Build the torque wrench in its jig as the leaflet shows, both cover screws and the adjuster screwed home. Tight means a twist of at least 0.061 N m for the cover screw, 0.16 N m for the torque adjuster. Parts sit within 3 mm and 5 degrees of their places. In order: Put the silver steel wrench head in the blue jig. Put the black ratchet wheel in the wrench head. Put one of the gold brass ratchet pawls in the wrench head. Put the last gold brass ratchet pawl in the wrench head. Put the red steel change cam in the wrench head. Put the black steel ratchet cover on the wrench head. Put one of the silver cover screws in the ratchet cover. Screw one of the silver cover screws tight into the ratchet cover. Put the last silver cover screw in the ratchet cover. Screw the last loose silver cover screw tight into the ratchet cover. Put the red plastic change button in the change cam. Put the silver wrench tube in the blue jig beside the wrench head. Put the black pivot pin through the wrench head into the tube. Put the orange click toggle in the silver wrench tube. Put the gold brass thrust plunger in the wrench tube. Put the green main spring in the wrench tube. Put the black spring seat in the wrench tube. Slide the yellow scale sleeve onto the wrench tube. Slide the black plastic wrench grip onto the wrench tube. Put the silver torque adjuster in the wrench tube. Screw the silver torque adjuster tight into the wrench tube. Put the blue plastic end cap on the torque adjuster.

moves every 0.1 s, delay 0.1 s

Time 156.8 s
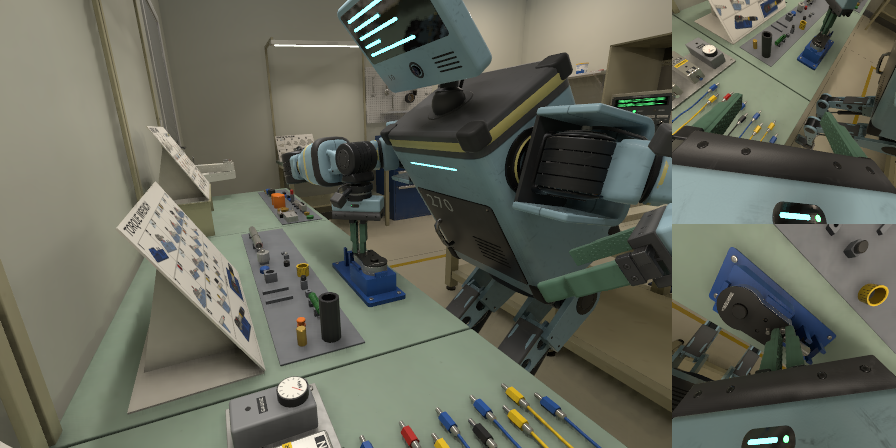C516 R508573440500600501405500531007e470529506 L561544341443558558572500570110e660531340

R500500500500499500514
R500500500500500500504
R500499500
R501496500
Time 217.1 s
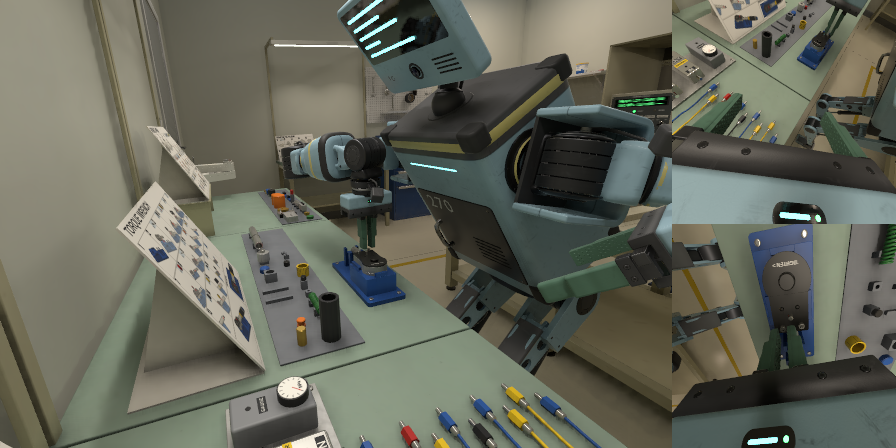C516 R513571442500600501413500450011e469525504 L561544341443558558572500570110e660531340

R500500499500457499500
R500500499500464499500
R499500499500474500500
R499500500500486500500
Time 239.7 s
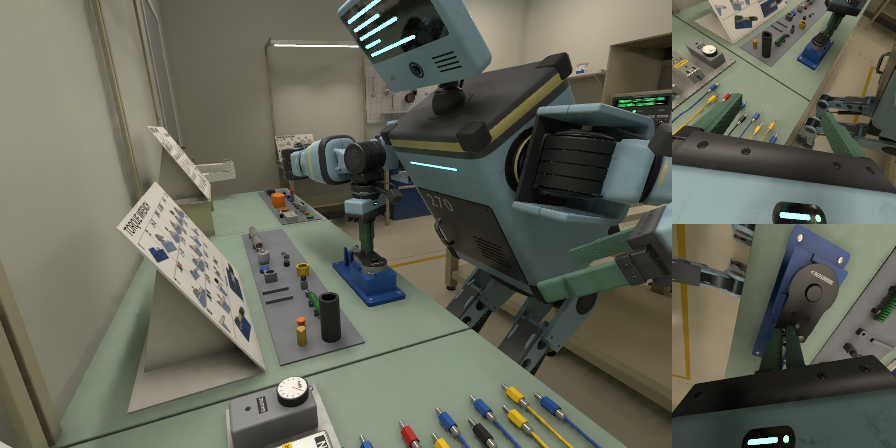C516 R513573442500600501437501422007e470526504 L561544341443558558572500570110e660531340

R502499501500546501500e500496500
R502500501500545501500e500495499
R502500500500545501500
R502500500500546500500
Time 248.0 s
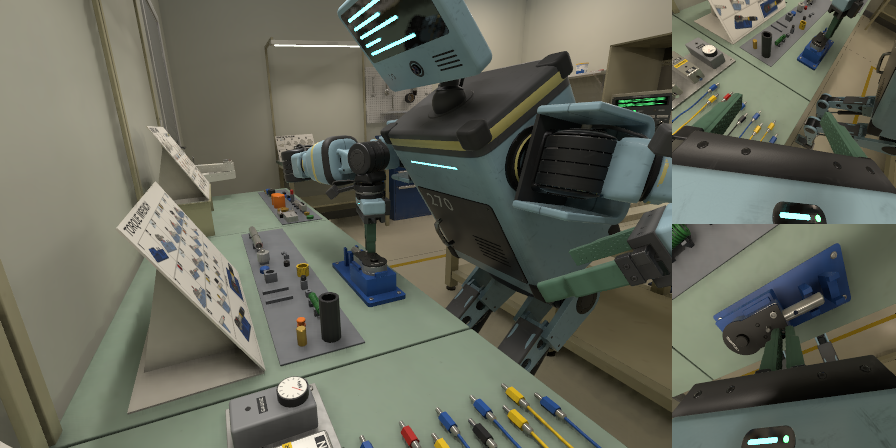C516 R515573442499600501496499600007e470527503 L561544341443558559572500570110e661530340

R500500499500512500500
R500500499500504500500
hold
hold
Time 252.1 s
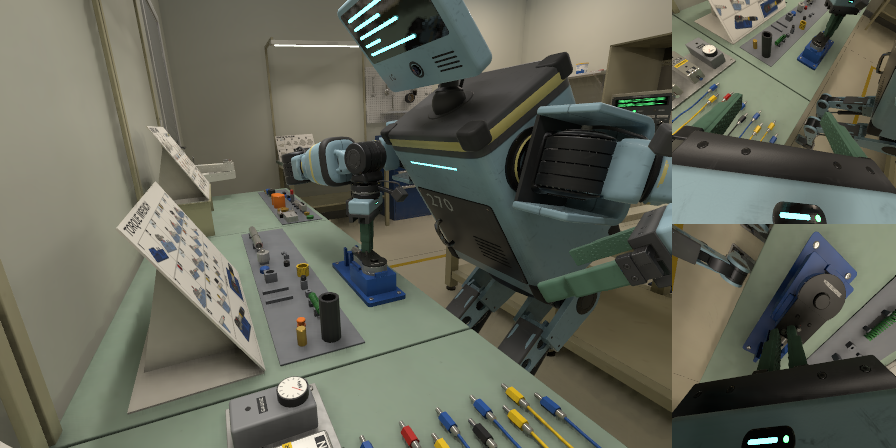C516 R513573442499600501462501407011e470529504 L561544341443558558572500570110e660530340

R500500500500500500489
hold
hold
hold
R500500500500501500500
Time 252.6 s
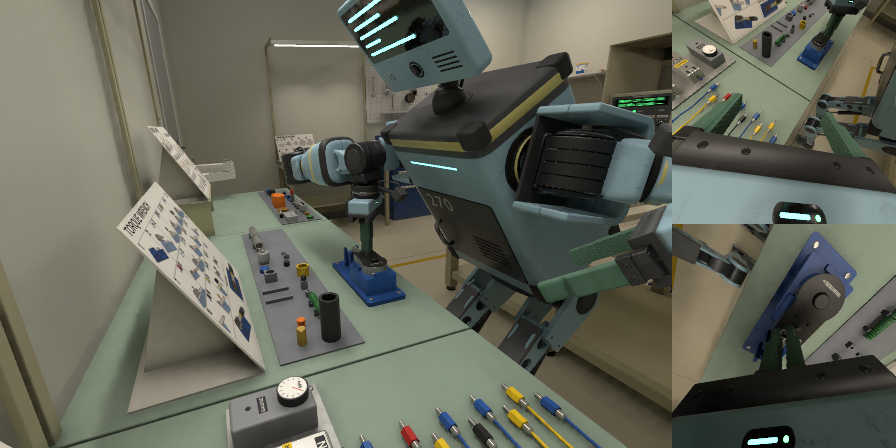C516 R513573442499600501462500407007e470529504 L561544341443558558572500570110e660530340

R500500500500508500500
R500500500500518500500
R500500501500529500500
R501500501500538500500
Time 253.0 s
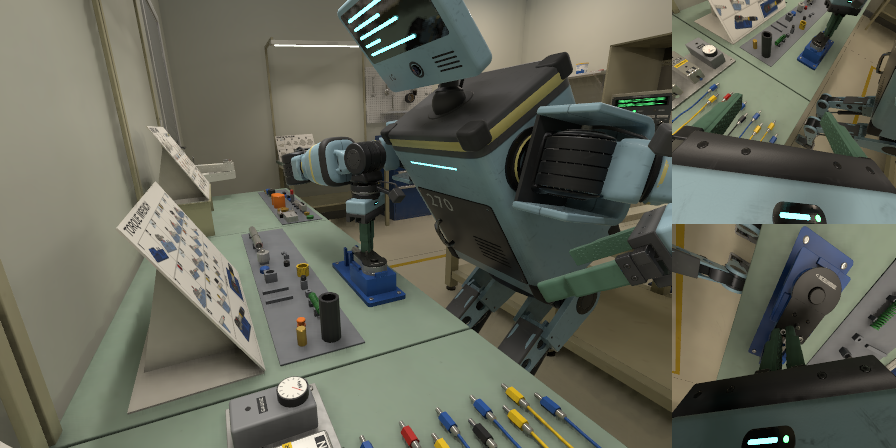C516 R513573442499600501445501417007e470530504 L561544341443558558572500570110e660530340

R501500501500541500500
R501500501500542501500e500497500
R501500500500542501500e499497500
R501500500499542501500e500499499
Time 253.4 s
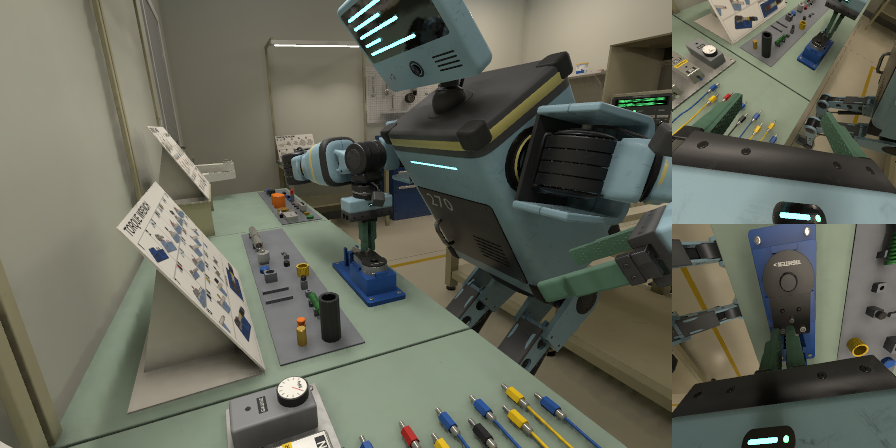C516 R514573443499600501406500465008e470530504 L561544341443558559572500570110e660530340

R501500500499542500500e500500499
R501499500500541500500e500500499
R501499500500541500500e501500498
R501500499500542501500
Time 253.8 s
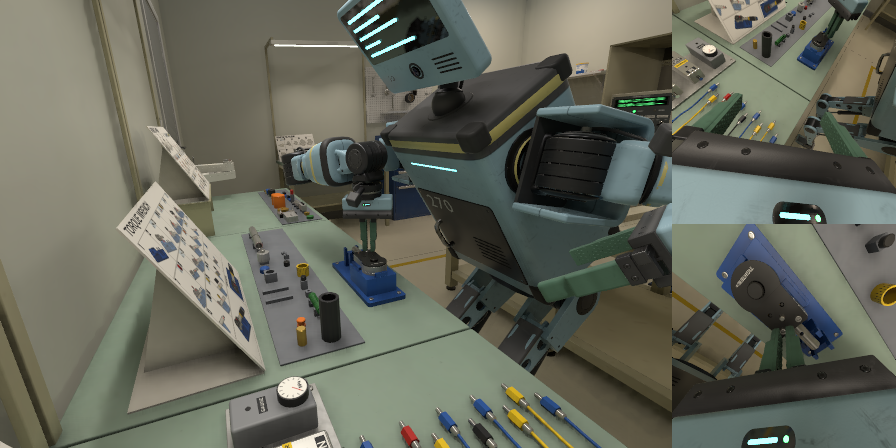C516 R514573443500600501404500527007e470530504 L561544341443558558572501570110e660531340

R501500499500542501500
R501500499500542501500
R501500498500542500500
R501500498500541500500
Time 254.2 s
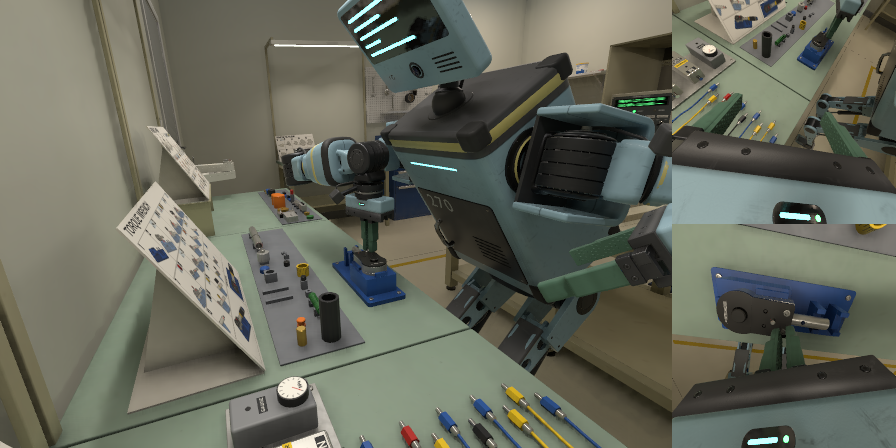C516 R515573442499600501440499580007e470530503 L561544341443558558572500570110e660531340

R501500498500541500500
R501500498499540500500e500498499
R500500498499533501500
R500500499500524500500
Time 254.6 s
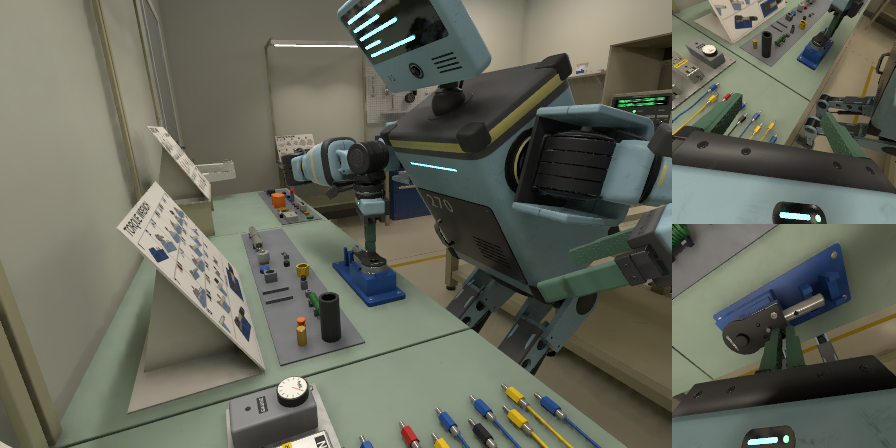C516 R515573442499600501496499600008e470530502 L561544341443558558572500570110e660531340

R500500499500513500500
hold
hold
R501500499500502500500
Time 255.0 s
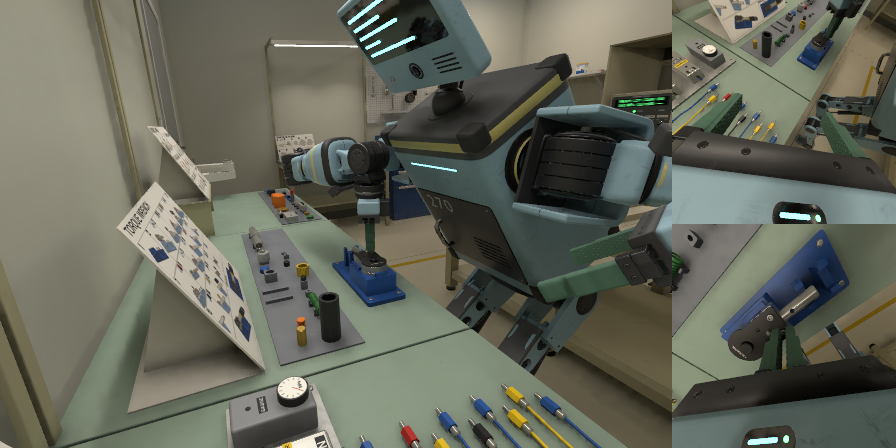C516 R515573441499600501512499599007e470530502 L561544341443558558572500570110e660531340

R501500499500504500500
R501500499499507500500
R501500499499509500500
R501500499500510500500
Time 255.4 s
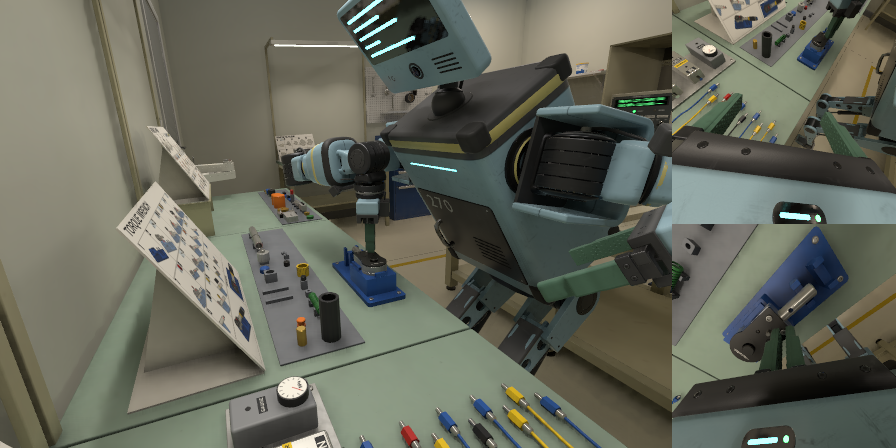C516 R515573441499600501521499598007e470530502 L561544341443558558572500570110e660531340

R500500499500510500500
R500500499500509500500
R500500499499509500500
R500500499499510500500
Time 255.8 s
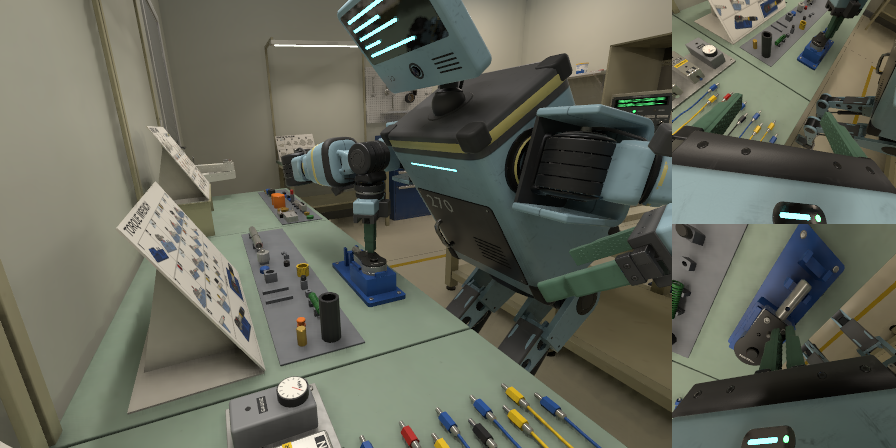C516 R515573441499600501535499594007e470530502 L561544341443558558572500570110e660531340

R500500499500510500500
R500500499500508500500
R500500499500505500500
R500500499500503500500
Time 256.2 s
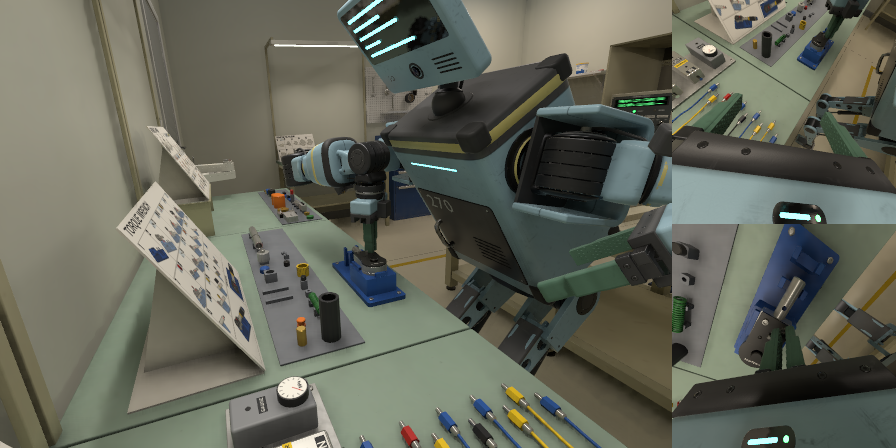C516 R515573441499600501547499588007e470530501 L561544341443558558572500570110e660531340

hold
hold
R500500499499500500515
R500500499499500500503
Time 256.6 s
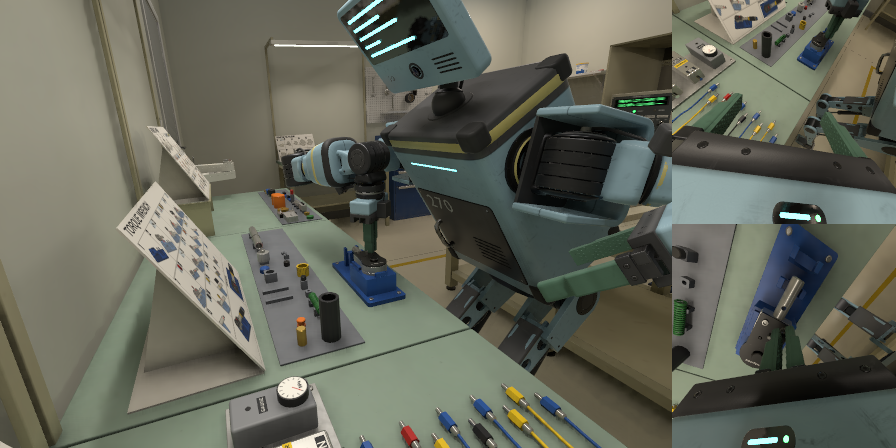C516 R515573441499600501549499587007e470530501 L561544341443558558572500570110e660531340

R500500500500499500500
hold
hold
R500500500
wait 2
R500498500e500493501
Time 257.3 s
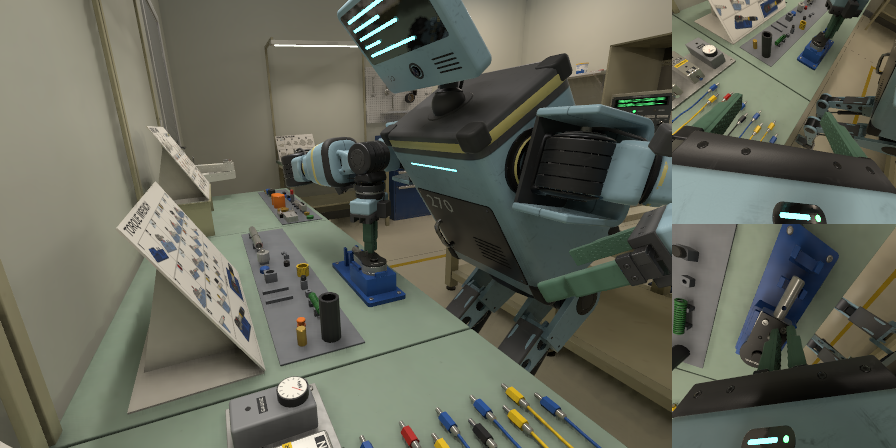C516 R515573441499600501548499588010e470530501 L561544341443558558572500570110e660531340

R500495500e499487502
R500494500e498486502
R500495500500499500500e499488501
R499496500500491500500e500492501
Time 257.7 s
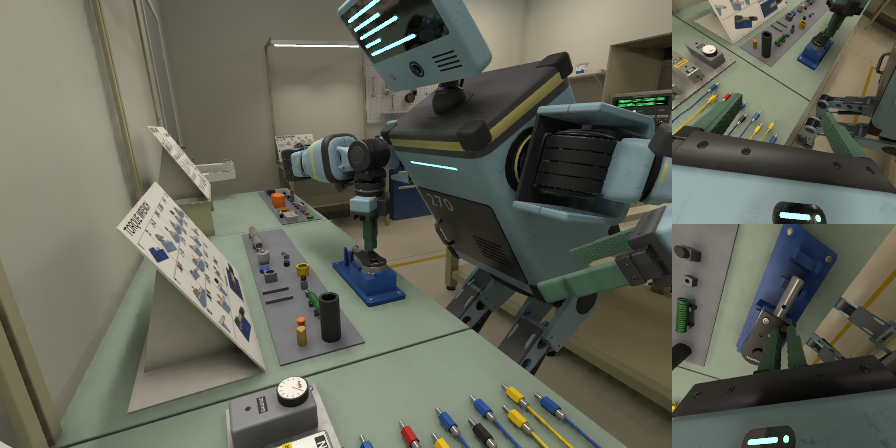C516 R515572441499600501548500588010e470526502 L561544341443558559572500570110e660531340

R499499500500482499500
R498500500500473499500
R498500499500467500500
R498500499500465500500
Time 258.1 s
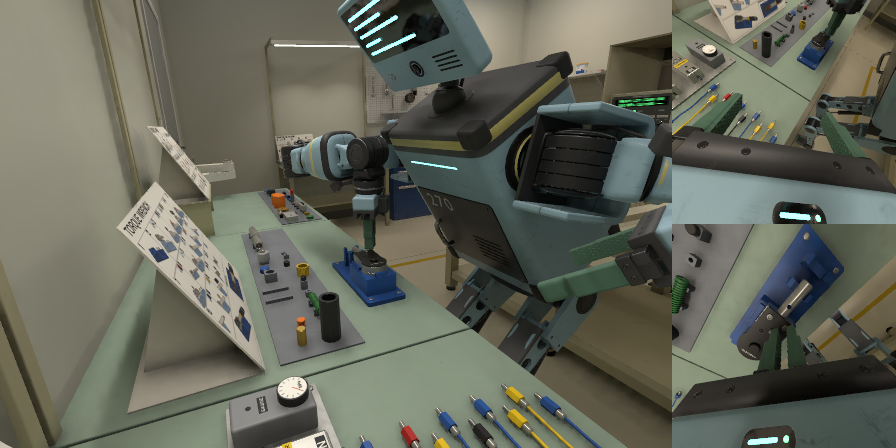C516 R515571441500600501524499597010e470524502 L561544341443558559572500570110e661530340

R498500499500464500500
R498500499500464500500
R498500499500465500500
R498500500500465500500
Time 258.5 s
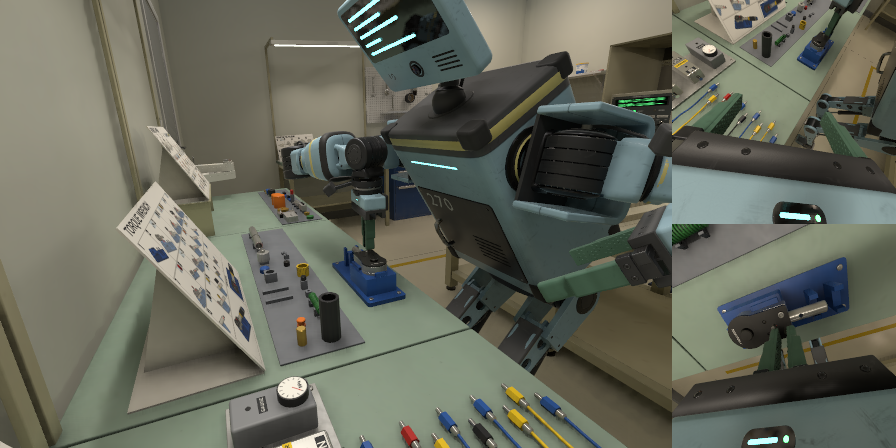C516 R514571440500600501470499595010e470525502 L561544341443558558572500570110e661530340

R498500500500464500500
R498500499500464500500
R498501499500464500500e499498501
R498501499501464499500
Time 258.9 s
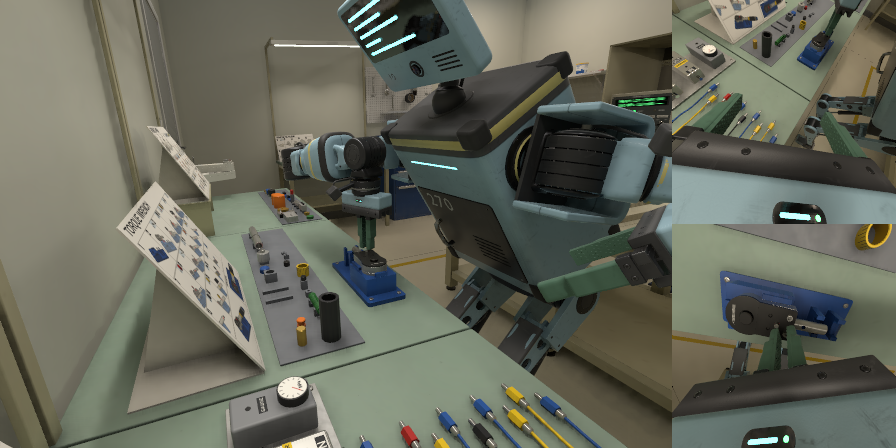C516 R513571440499600501425499566010e470526503 L561544341443558558572500570110e661530340

R498499500501465499500
R498499500500465500500
R498500499500464500500
R498500499500464499500
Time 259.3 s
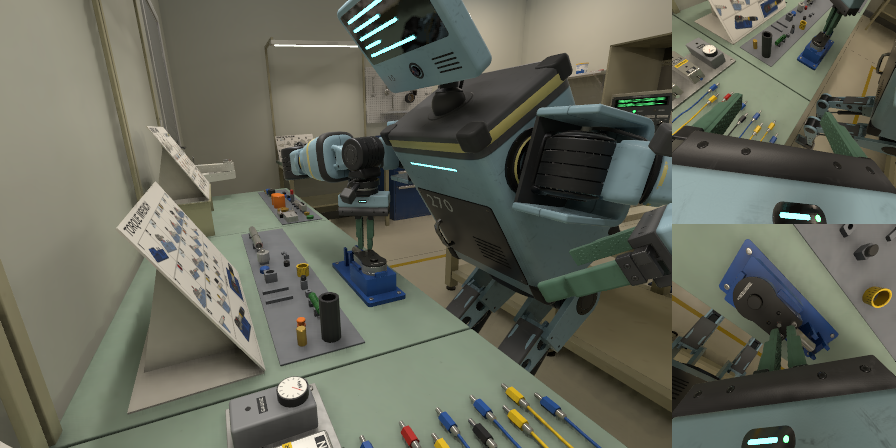C516 R512571440499600501401499517010e470526503 L561544341443558558572500570110e660531340

R498500500500465499500
R498500500500465500500
R498500499500464500500e500498501
R498500499500464500500e500497501
